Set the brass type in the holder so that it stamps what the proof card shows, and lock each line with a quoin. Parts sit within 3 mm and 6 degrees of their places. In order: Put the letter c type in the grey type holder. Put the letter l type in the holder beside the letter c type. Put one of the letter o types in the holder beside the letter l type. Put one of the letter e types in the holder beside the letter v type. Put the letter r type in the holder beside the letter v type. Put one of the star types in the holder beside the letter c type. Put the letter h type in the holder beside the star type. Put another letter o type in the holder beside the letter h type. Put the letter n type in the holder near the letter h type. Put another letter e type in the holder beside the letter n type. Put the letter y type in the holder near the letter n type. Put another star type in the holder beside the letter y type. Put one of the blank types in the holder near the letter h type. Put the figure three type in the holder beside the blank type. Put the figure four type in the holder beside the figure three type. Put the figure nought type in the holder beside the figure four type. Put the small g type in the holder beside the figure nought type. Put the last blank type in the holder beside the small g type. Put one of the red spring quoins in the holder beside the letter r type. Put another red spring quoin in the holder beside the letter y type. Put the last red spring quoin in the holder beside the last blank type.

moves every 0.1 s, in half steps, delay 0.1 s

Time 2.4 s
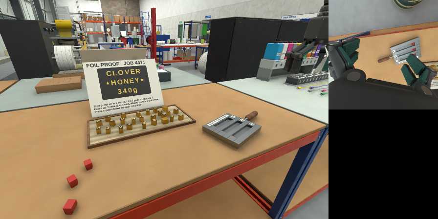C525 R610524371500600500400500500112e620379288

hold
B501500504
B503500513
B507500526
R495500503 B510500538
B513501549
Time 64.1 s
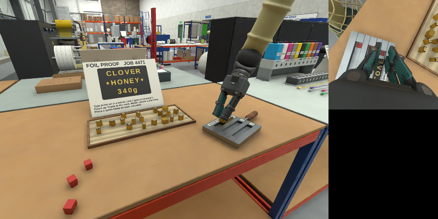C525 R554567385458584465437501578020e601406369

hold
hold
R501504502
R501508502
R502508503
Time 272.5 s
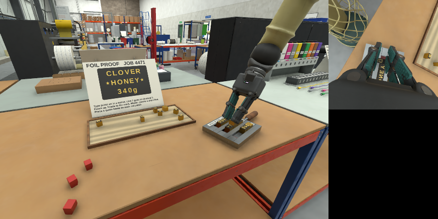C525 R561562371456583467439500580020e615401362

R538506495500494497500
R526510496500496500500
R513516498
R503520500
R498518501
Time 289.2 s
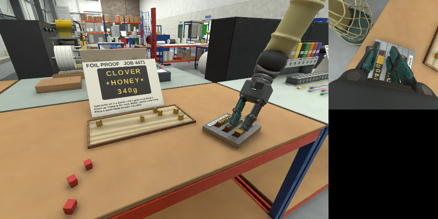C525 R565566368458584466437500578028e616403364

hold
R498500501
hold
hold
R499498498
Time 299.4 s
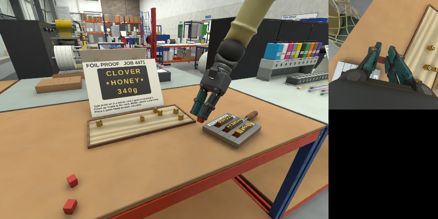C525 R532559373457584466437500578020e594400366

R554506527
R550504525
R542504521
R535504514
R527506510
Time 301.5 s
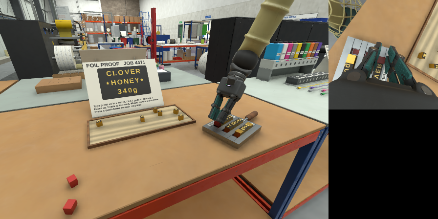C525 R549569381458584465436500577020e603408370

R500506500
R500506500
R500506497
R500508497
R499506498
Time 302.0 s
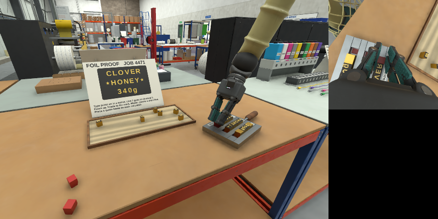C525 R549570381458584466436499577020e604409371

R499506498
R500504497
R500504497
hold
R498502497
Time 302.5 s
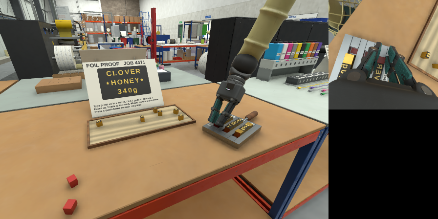C525 R549572381458584466436500577020e604410372

R498502497
hold
hold
hold
hold
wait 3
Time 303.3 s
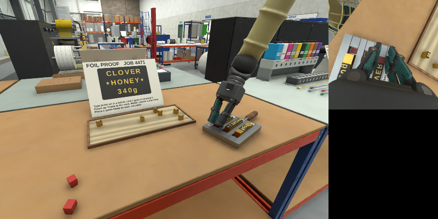C525 R549572381458584466436500577020e604410373

hold
R499498496
hold
hold
R499496496
hold
R499498498500500500500
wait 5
R499498496500500500514
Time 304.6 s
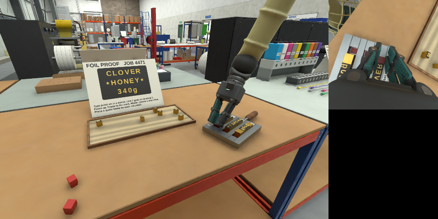C525 R549572381458584466436500577020e604410373

R499498496498500501508
hold
hold
hold
R500494500
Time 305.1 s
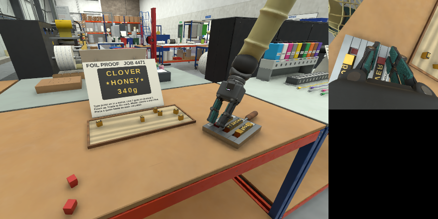C525 R549572381458584465436500577028e604411373

R500484500
R499470498
R499464498
R499474498
hold
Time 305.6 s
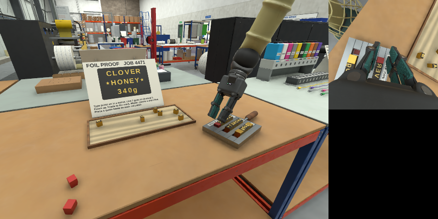C525 R549566381458584465436500577028e604406369

hold
hold
R480494490
R462488478500498500500
R449486470
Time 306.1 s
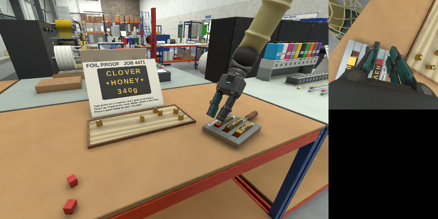C525 R546565379458584465436500577028e603405368

R445488468502498499500
R440490465
R434490464500498500500
R430490462498496501500
R426490460
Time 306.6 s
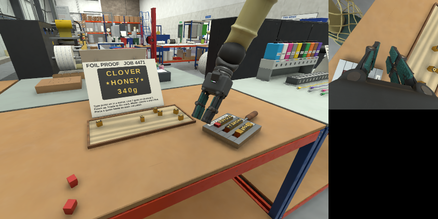C525 R528562369459584464434500575028e590402367

R418494456501498502500
R413496452501496502500
R412496450
R412496450500498500500
R414496449498496501500
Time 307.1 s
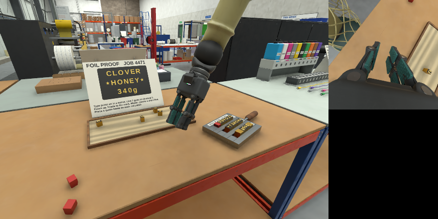C525 R507561358460584463432500573028e578402366

R412494450
R414496449501496502500
R414500449
R414502449498498501500
R412506450498496501500
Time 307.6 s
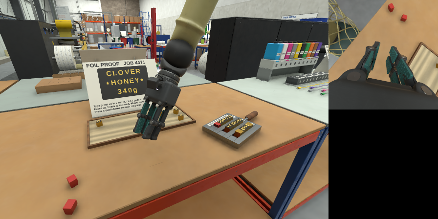C525 R481560342462584462429500571028e555403363

R412508450
R414508449501498502500
R417508454501498502500
R422508458500496503500
R426508462
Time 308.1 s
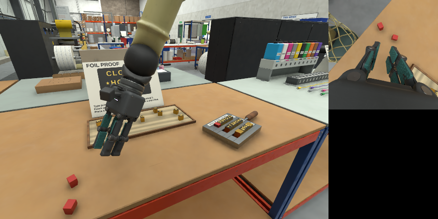C525 R458563329463584460427500568028e535408358

R431508463
R437508467500498500500
R440510469
R447512472501498502500
R455512478
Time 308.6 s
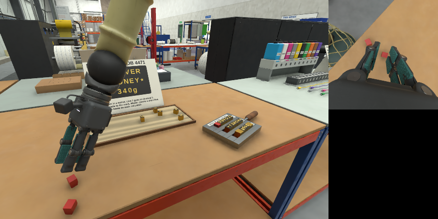C525 R443565320464584460426500567028e522411352

R475510489
R492510496498500501500
R500510500
R502508503
hold
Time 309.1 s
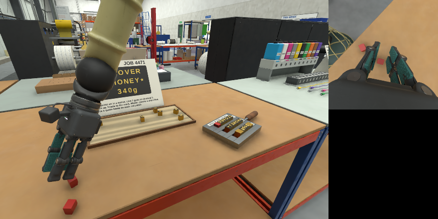C525 R438569318464584459425500567028e517415352

hold
hold
R500506503
R499514506500502500500
R499522506
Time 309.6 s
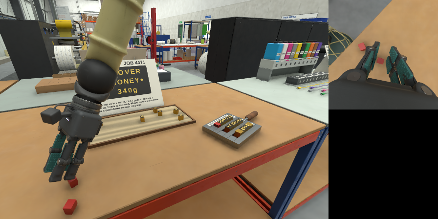C525 R438570319463584459426500567028e517417354

R500524500
R500522500
R498516501
R500510500
R502504499
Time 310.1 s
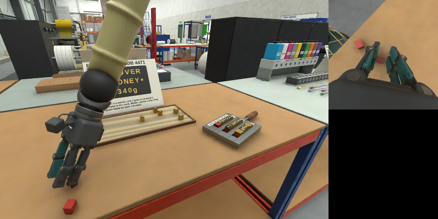C525 R438575319463584459426500567028e516422357

hold
hold
hold
R500500500500500500488
hold
hold
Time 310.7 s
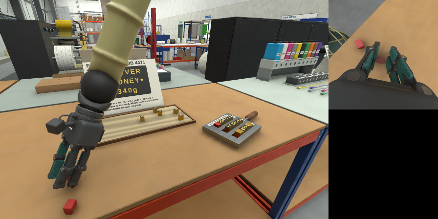C525 R438575319463584460426500567023e516422357

hold
hold
R500500500500500500494
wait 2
R500494500
R502486499
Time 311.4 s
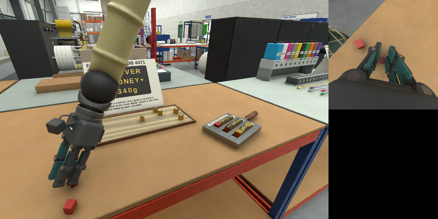C525 R438575319463584459426500567020e516422357

R502476499
R502468499
R500462500
R500460500
R507464503
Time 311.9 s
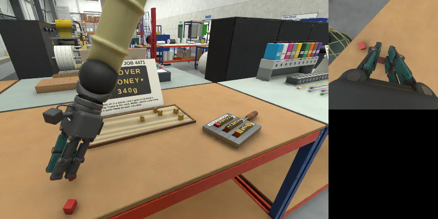C525 R438567319463584460426500567020e519413352

R516472505
R524482510500502500500
R531490515
R541492519
R550494521
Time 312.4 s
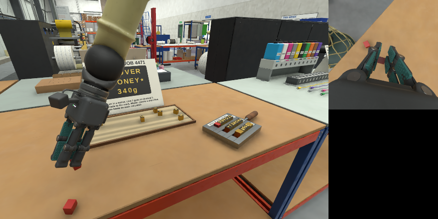C525 R445562322463584460427500568020e526408353

R555494524500502500500
R560494525
R566496529500502497500
R571498530500502497500
R573498533500502500500
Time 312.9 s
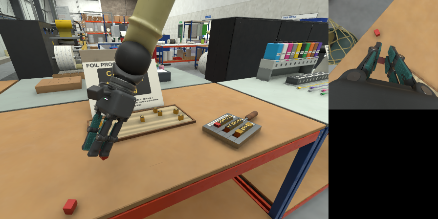C525 R459560329462584461428500569020e538406358

R576496536500502500500
R580496538500504500500
R580496536
R583496536500502497500
R587498538500502497500
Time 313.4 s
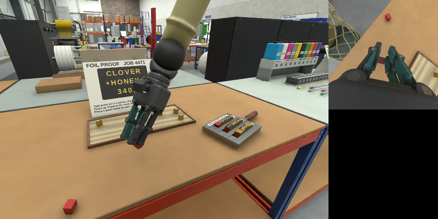C525 R483559339460583462430499571020e561403365

R585498539
R587500538499504498500
R588500540
R587502538502502499500
R585500539502502499500
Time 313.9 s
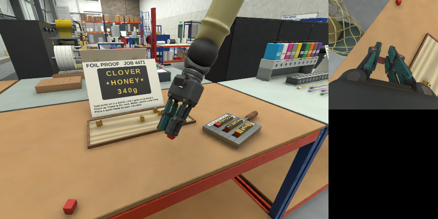C525 R504559349459583462432500573020e577402366

R584500538500504497500
R581500537
R579502534
R573502533500502500500
R571502533500502500500
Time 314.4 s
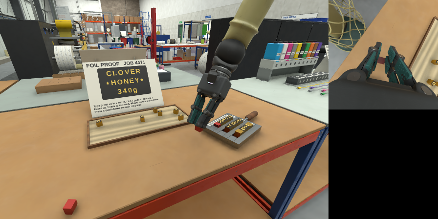C525 R529560360459584464434500575020e597400365

R567502531500502497500
R560502528500502497500
R552504527
R548506522502502499500
R544506520
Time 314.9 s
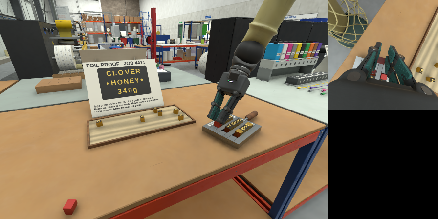C525 R545560367458584465435500576020e604400364

R537504517
R527504513499500498500
R519506509
R508512504
R500518500500502500500
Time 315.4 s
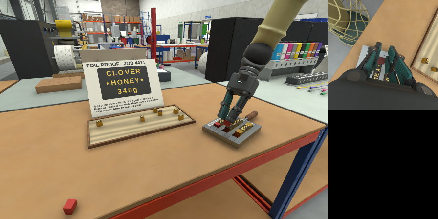C525 R554563372458584465436500577020e609401364

R499518498
R499512498
hold
R499500498
hold
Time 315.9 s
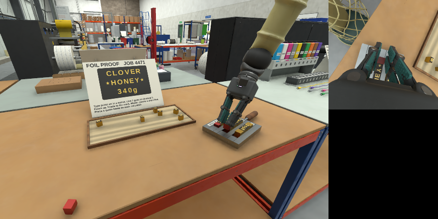C525 R554566372458584465437500578020e609404366

hold
R498502501
R498504504
R498506504
R498508501
R499510498
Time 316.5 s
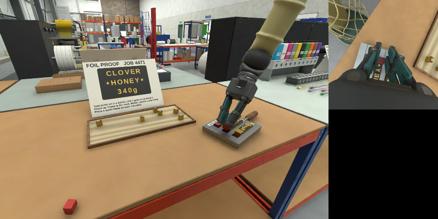C525 R554567372458584465437500577020e609405368

R500508500
R500508500
R500506500
R500504500
R500504500
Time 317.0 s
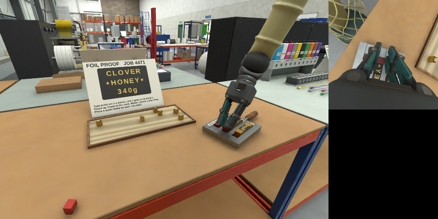C525 R554570372458584465437500578020e610407369

R499506498
R499506498
R499504498
R500504500
R500504500
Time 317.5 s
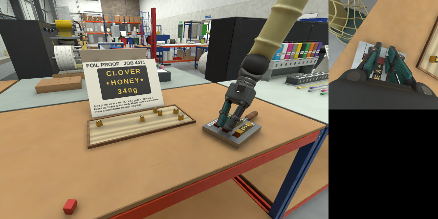C525 R554571372458584465437500578020e610409370

hold
R500502500
R500504500
hold
R500502500
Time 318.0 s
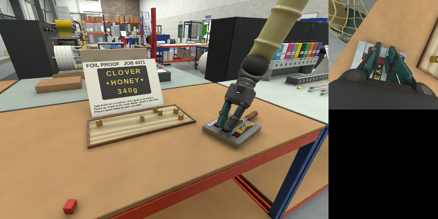C525 R554572372458584465437500578020e610409370

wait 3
R500500500
hold
hold
R500498500
hold
hold
R500496500
hold
R499498498
hold
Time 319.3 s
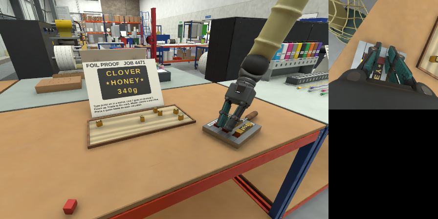C525 R554571373458584465437500578020e610409370

hold
hold
R499494498
R499490498
R499488498
R500488500
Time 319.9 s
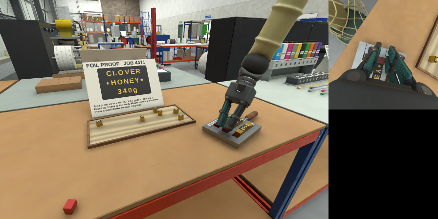C525 R554570372458584465437500578020e610408370

R500490500
R499492498
R499498498
R500504500
R500506500
